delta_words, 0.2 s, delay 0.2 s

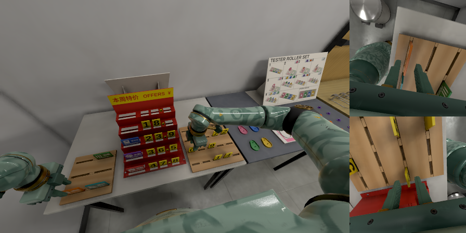R 95 518 285, 0 100 0, 22 0 -97, 30. L -426 520 100, 0 100 0, -22 0 98, 30. Base. Camera 591, 0 74 68, 100 0 0

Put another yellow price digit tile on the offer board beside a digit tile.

R left 2 down 3 tipaway 0 B500500500
